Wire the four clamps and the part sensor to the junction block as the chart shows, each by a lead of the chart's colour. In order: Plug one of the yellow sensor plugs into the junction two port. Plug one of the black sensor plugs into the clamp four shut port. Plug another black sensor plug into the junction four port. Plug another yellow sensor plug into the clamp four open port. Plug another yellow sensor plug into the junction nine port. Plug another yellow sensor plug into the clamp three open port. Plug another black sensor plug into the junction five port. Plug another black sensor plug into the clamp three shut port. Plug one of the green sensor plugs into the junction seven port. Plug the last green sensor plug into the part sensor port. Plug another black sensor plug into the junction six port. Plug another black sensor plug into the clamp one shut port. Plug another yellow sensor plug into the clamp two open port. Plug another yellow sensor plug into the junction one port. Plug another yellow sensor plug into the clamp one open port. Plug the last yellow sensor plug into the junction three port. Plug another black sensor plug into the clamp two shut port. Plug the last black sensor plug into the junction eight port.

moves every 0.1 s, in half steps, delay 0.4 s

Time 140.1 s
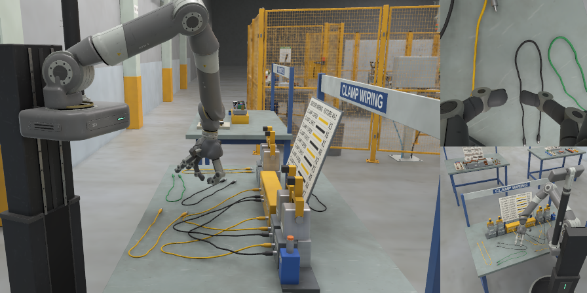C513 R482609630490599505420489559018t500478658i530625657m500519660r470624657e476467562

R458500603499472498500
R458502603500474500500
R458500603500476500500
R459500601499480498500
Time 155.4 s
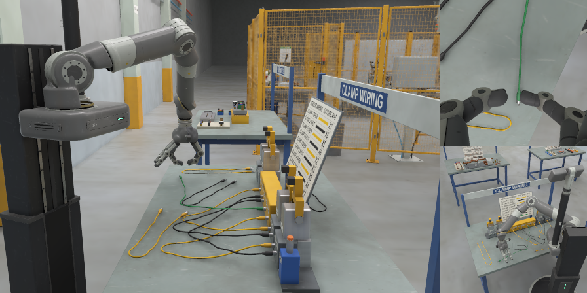C513 R455611691502600497402501479018t500479658i530625657m500519660r470625657e460482615

hold
hold
hold
hold
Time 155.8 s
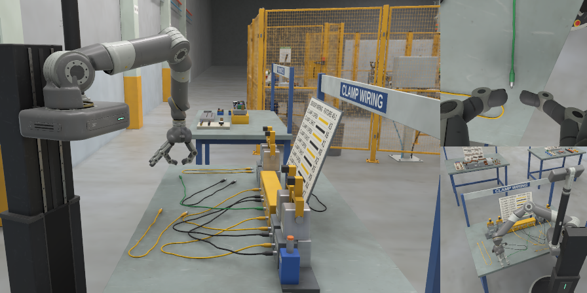C513 R450614700501600497402501479018t500479658i530625657m500519660r470625657e456488621

hold
R505518487
R509540476500498500500
R509558474
R504562479500498500500
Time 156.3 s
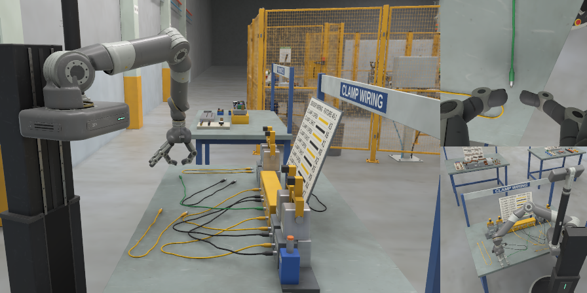C513 R450614700502600498402501479018t500479658i530625657m500519660r470625657e456488621

R503550488
R500532496
R500516500
hold
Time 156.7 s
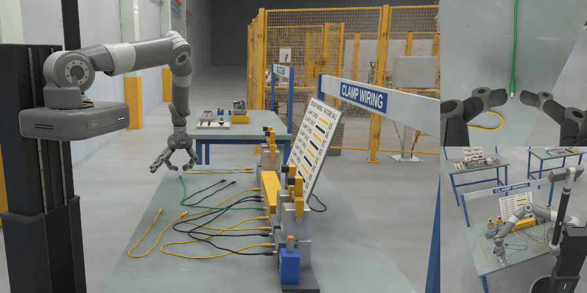C513 R451624695501600498402501478018t500479658i530625657m500519660r470625657e457494621

hold
Rt500505500m500496500
Rt500506500m500495500
Rm500495500
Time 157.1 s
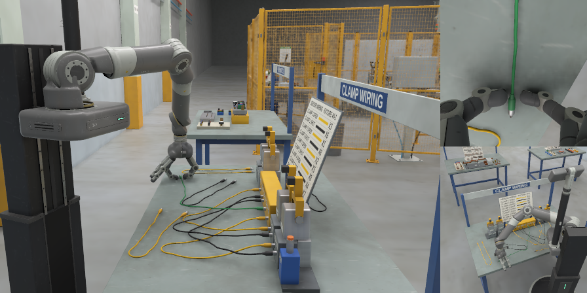C513 R451630694502600498403501478018t500479658i530625657m500519660r470625657e457497622

Rt500504500m500495500
Rt500503500m500495500
Rt500503500m500495500
Rt500504500m500498500
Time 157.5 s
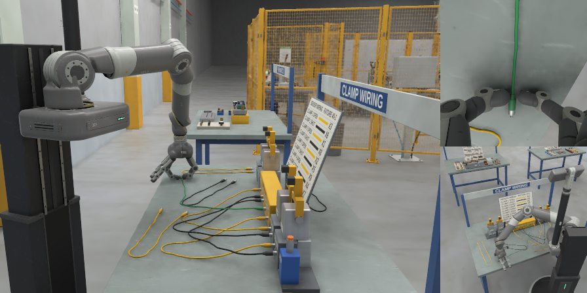C513 R451630694502600498403501478009t500483658i530625657m500515660r470625657e457497622

Rt500500499i500499501m500498498r500499501
Rt500501498i500495504m500495497r500495504
Ri500493506r500493506
Rt500503499i500492506r500492506
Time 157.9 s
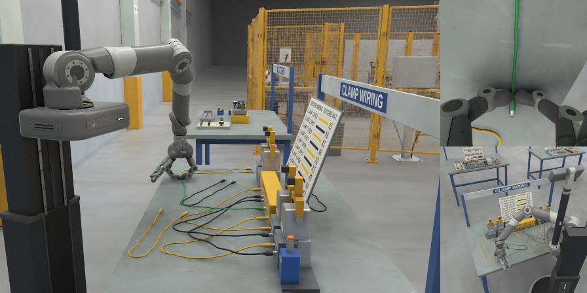C513 R451630694502600498403501478002t500486658i530625657m500511661r470625657e457497622

Ri500492506r500492506
Ri500492506r500492506
Ri500492505m500495498r500492505
Ri500492505r500492505
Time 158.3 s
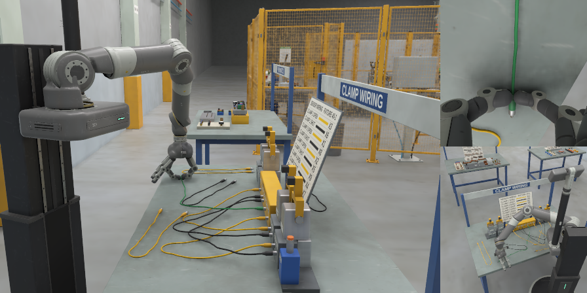C513 R451630694502600498403501478002t500486657i530618662m500510659r470618662e457497622

R499494498i500493504r500494504
R500470496i500495503r500495503
R502442490i500496502r500496502
R504412470500502500500t500503498i500495503m500495497r500496502e516426462
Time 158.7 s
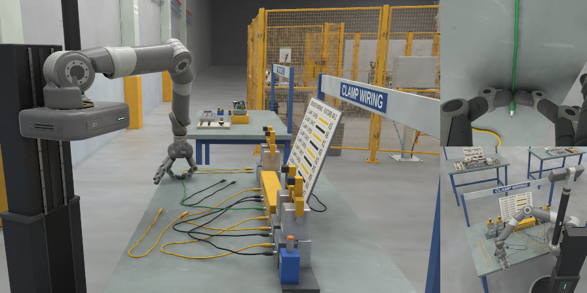C513 R451630694502600498403501478001t500486658i530608669m500510660r470608669e457497622

R507392451500506500500t500504498i500494503m500494497r500495503e519404444
R512382442500514500500i500494503r500494503e513396435
R512380442498522501500t500504498m500493497e505400432
R511378445497528503500i500497501r500496501
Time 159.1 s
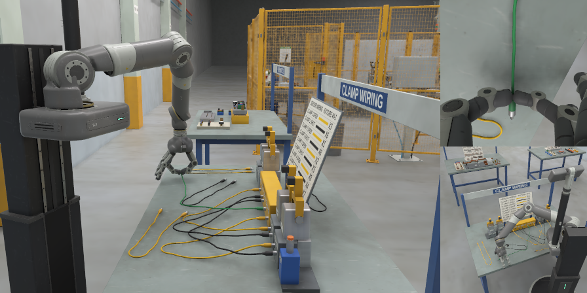C513 R452618691502600498402502478000t500487658i530602672m500509659r470602673e459486617

R508376448498530505500i500498501m500493496r500498501
R508376448498534505500t500505498
R507378445497536503500
R505380441498538505500
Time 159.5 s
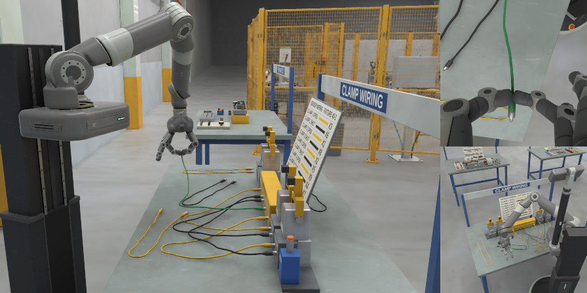C513 R454591679502600498400502493000t500487658i530596675m500509660r470596676e460463602

R503384436498540505500
R500390426500542504500
R498396420500544504500
R496412417500542504500
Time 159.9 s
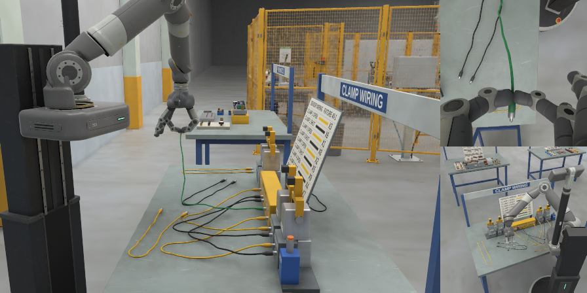C513 R456564667499600499402499520000t500487658i530595676m500509660r470595676e454443584

R499426418501538506500
R500440424501532506500
R497456434500526504500
R497466443500524504500
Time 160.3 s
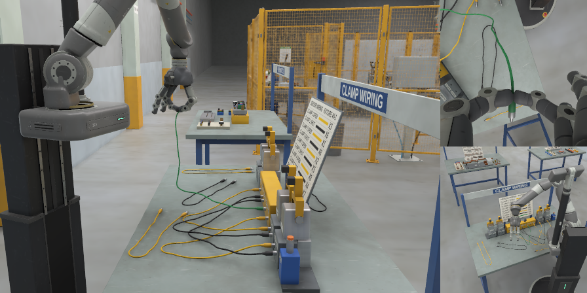C513 R456542651497600501413497550000t500487658i530595676m500509660r470595676e438425565

R498468444500522504500e415470489
R498470444499520503500e397472510
R496474445499520503500e392478527
R496482450499518503500
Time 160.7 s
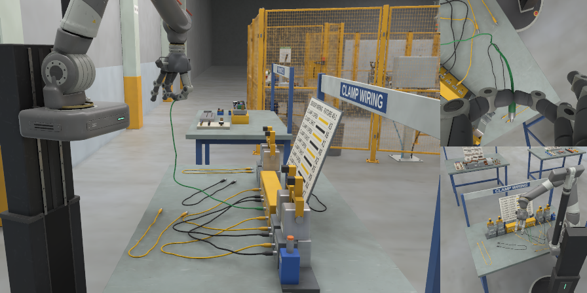C513 R455531636495600503426494567000t500487658i530595676m500509660r470595676e419416555

R498486451499516503500e399496555
R500484450501516502500e411504547
R498484460501514502500
R499490477
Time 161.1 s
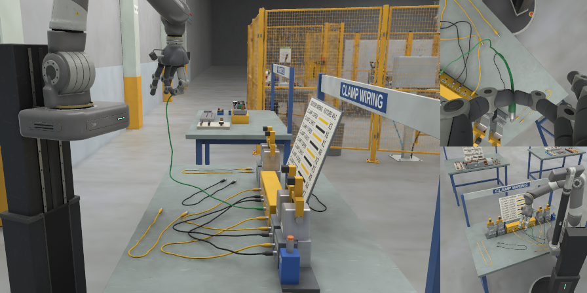C513 R455526624494600504437493578000t500487658i530595676m500509660r470595676e395410561

hold
hold
hold
hold
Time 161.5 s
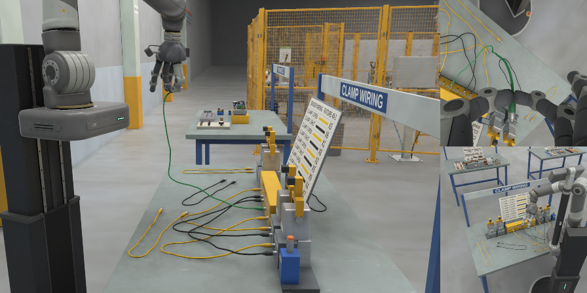C513 R455523616493600506445491583000t500487658i530595676m500509660r470595676e381411569

R499492448501516502500
R499482398503532501500
R496482386504534500500e438510507
R498492394503530501500e475500474
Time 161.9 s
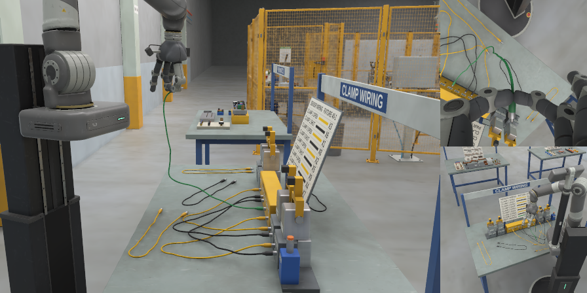C513 R455523616493600505445492583000t500487658i530595676m500509660r470595676e382411568

R506502393502528504500e492496462
R511510384502528504500e501496473
R513518374503530501500
R516528371503528501500
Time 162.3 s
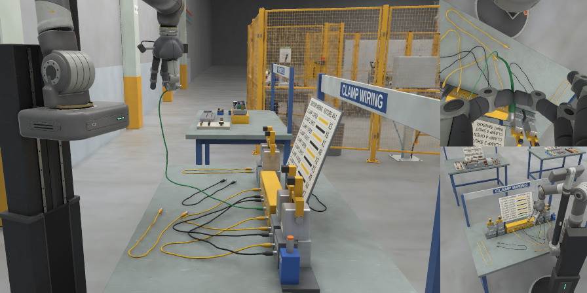C513 R455520593495599510466489593000t500487658i530595676m500509660r470595676e369413570

R523540372501524502500
R532550377501516502500
R536558382502508499500
R538566387502504499500
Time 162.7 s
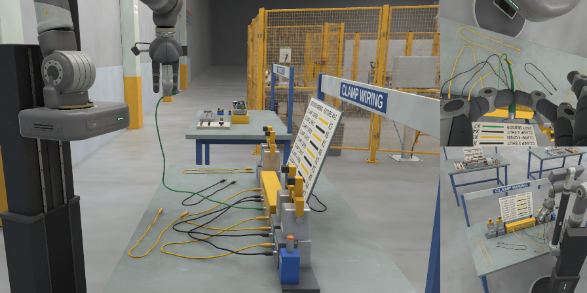C513 R458524567496599515487485598000t500487658i530595676m500509660r470595676e373412565

R541570393502502499500
R546576399
R550582404500500500500
R552586408502500499500
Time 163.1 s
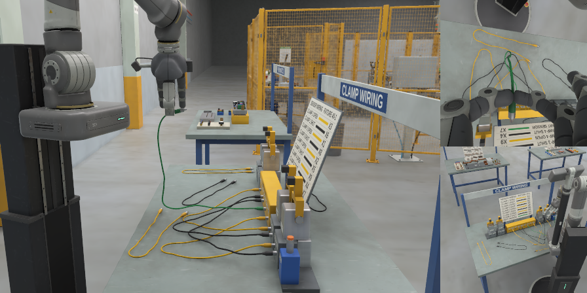C513 R465536541496598519495481598000t500487658i530595676m500509660r470595676e394410553

R553590412501500497500
R554594418501500497500
R554596424
R554600429501500497500
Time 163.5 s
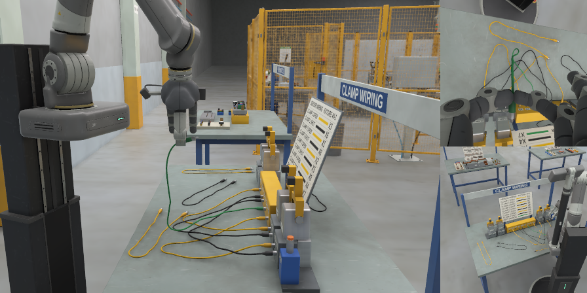C513 R476554520495598521495478598000t500487658i530595676m500509660r470595676e418417534

R555604435
R554608439499500498500
R557610445499500498500
R560610452
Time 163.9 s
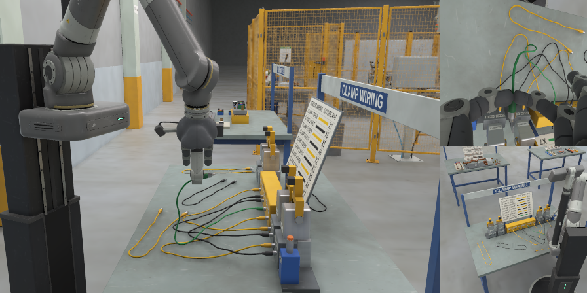C513 R487575502495597524495476597000t500487658i530595676m500509660r470595676e437433515

R567608453
R579596455
R585580461
R574558474e539586500
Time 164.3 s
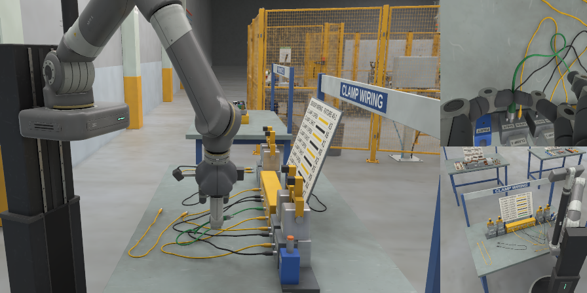C513 R500598490495597525495475597000t500488658i530595676m500509660r470595676e451456501

R554540488e528562505
R530520498e512530502
Re502506499
R502498499
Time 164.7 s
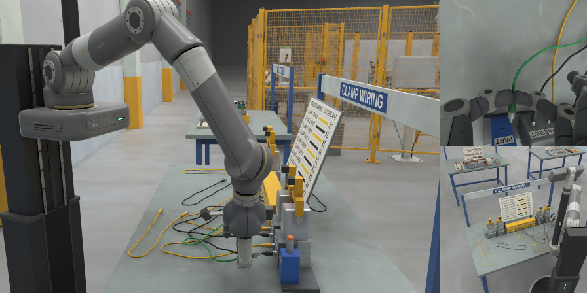C513 R516616481495597525495475597000t500488658i530595676m500509660r470595676e461480497

hold
hold
hold
R503502501502500499500t500508495i500503499m500487492r500503499
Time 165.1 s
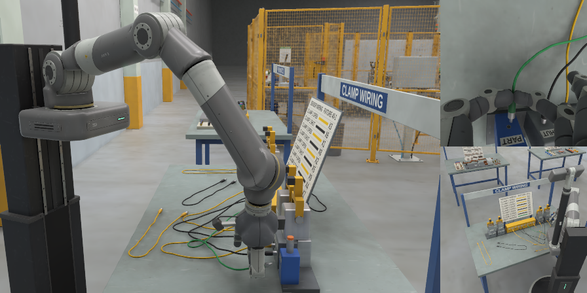C513 R520618481496597524495476597000t500488658i530595676m500509660r470595676e463484498

R507504501t500512492m500481487
R509506500i500501500m500480487r500500499
R509508500i500498501r500499500
R509508500502500499500t500512492r500498501
R509506500
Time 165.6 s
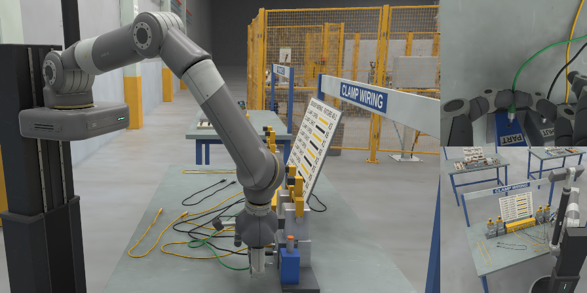C513 R521619481496597525495475597000t500488658i530597675m500509660r470597676e463484497

R508504499
R509504500
R509504500
R509502500
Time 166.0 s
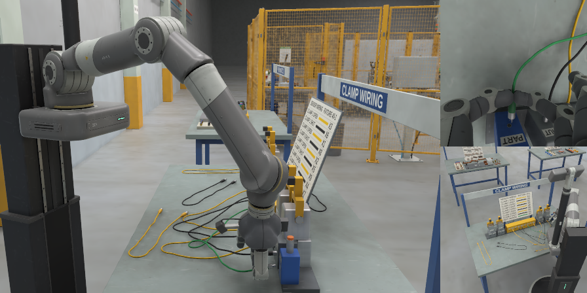C513 R523620481496597526495474596000t500488658i530596676m500509660r470596676e464487497

R507502501
R505502502t500513492i500498500m500480487r500498501
R505502502
R507502501
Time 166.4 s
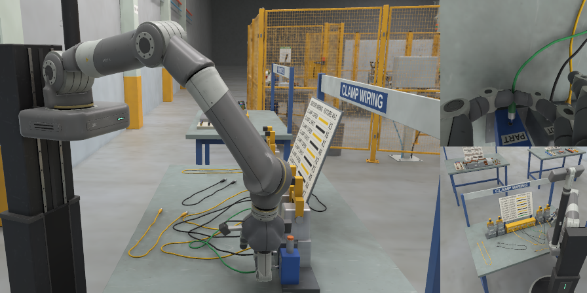C513 R525621481497597526495474596000t500488658i530596676m500509660r470597676e464489497

R507498501
R505494502
R505492502499500498500
R504490500498500496500
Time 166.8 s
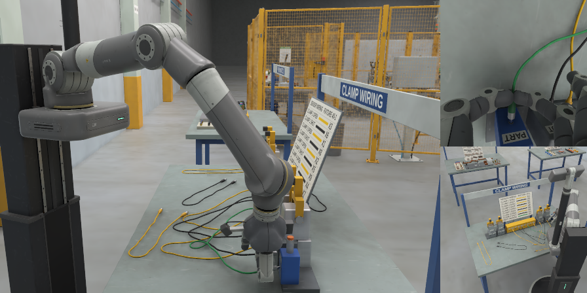C513 R525621481497596526494473596000t500488658i530594676m500509660r470597676e464490497

R504488500498500496500
R505488502
R507490501500500496500
R506488499
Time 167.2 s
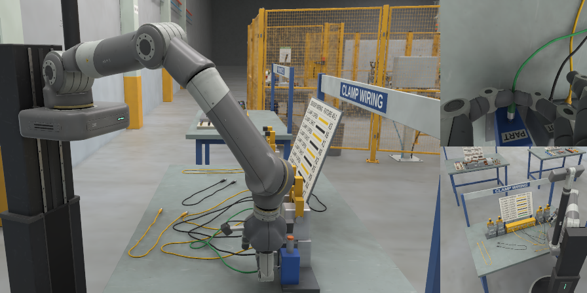C513 R525621481497596526494473596000t500488658i530594676m500508660r470595676e464489497

R510488498
R513492501
R518494501t500514491m500479486
R519492498
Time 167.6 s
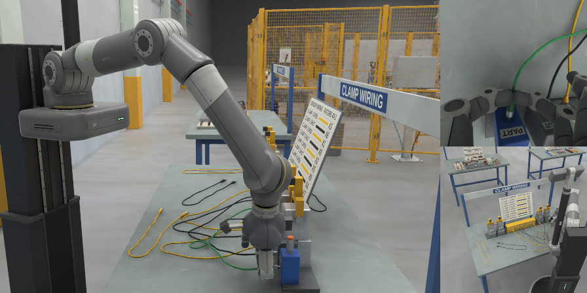C513 R525619481499596526494474596000t500488659i530594676m500508660r470595677e463487497

R522492499
R522494501
R518494501
hold
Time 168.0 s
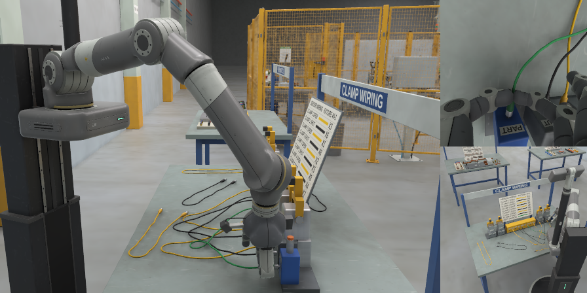C513 R526619481499596526494474596000t500488659i530594676m500508660r470595677e463487497

R515494500
R511494500
R506496499
R504496500
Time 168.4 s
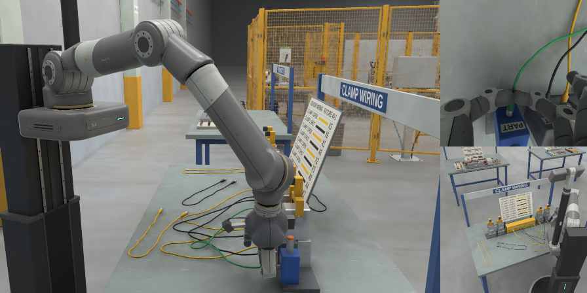C513 R527618481499596526494474596000t500488659i530594676m500508661r470595677e464488497

R503496501
hold
hold
Rt500513491i500502500m500480487r500501499
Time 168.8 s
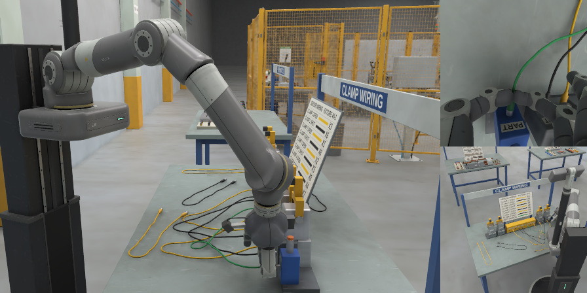C513 R527618481499596526494474596000t500488659i530594676m500508661r470595677e463487497

Rt500507494i500511495m500489492r500511494
R503496501499502498500t500498498i500518490m500501497r500517491
Rt500494499i500524484m500508499r500521487
Rt500494499i500519487m500509500r500516489
R500496500t500495500i500512491r500512490
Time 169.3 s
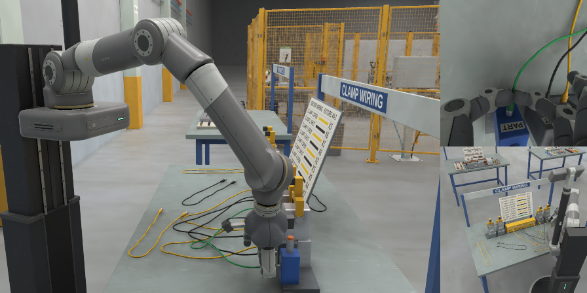C513 R527618481499597526494474596000t500488659i530598675m500508661r470598675e463487497

R492480501i500505496m500502501r500508493
R483462505t500499500e493456509
R482456519i500501499e495446518
R488464538498500501500e496450521
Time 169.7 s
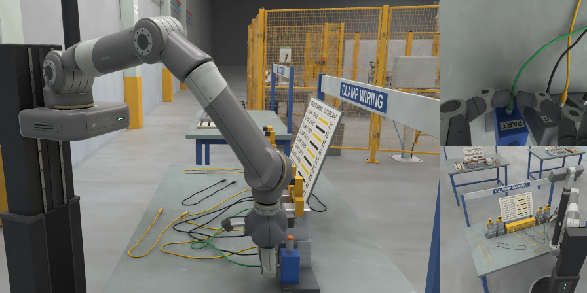C513 R527618481500597526495474596012t500482658i530623658m500516660r470620661e463486497

R495478554m500501500
R502490565498500501500i500502498
R511500550i500502498
R515508529
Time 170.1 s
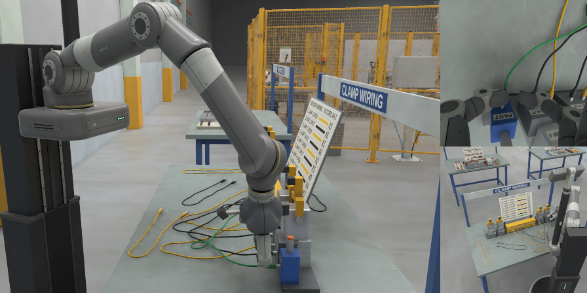C513 R524609486501597525495475597013t500481658i530623658m500516660r470624657e462475500

R509510511500500500500
hold
Ri500503497
hold
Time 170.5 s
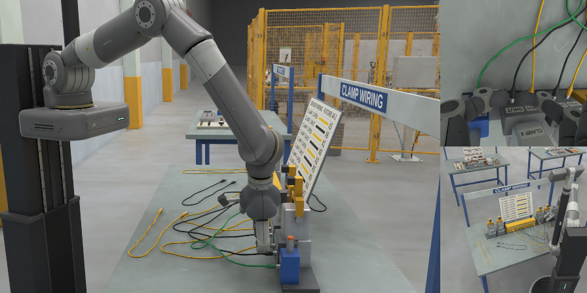C513 R526609496500597524495476597014t500481658i530623659m500517660r470624657e464472505

R501502502
R502512506500502500500
R500524511
R499530513
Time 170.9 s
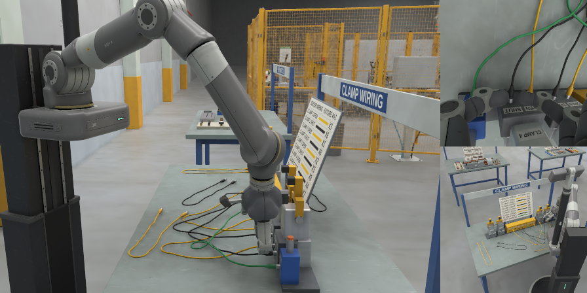C513 R526610497501597524495476597014t500481658i530623659m500517660r470624657e464472505

R501530513
R501524506
R499516503
R500508500
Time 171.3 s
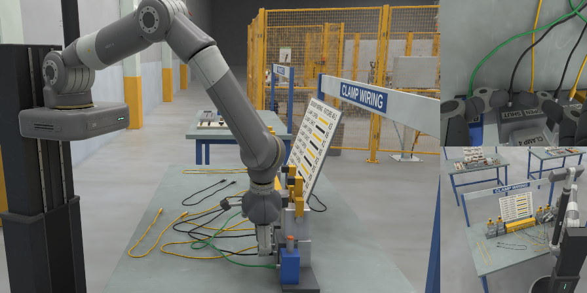C513 R526614499501597524496476597014t500481658i530622659m500517660r470624657e465475505

hold
hold
Rt500504500i500502498m500496500
Rt500505500m500495500
